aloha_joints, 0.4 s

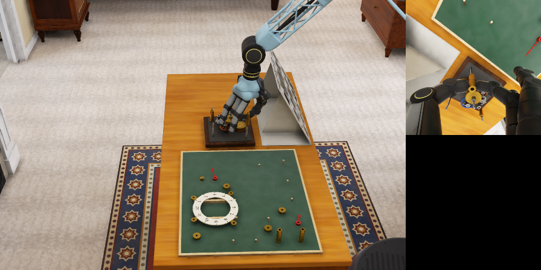R joints 30 49 28 94 -28 43 -37, 765 -125 128, 3 3 -100, 68 73 4, 10, tips 0 -20 158, 30 95 176, 0 13 160, -30 97 176. Torso joints 605. Camera 600 1388 1205, 17 -78 -61, -98 -21 -1
[0.520, 0.860, 0.482, 1.642, -0.487, 0.746, -0.646, 0.07, 0.000, -0.020, 0.158, 0.030, 0.095, 0.176, 0.000, 0.013, 0.160, -0.030, 0.097, 0.176, 0.605]

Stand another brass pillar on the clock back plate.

[0.520, 0.864, 0.480, 1.643, -0.488, 0.740, -0.645, 0.00, 0.000, -0.018, 0.156, 0.030, 0.095, 0.176, 0.000, 0.008, 0.157, -0.030, 0.097, 0.176, 0.605]
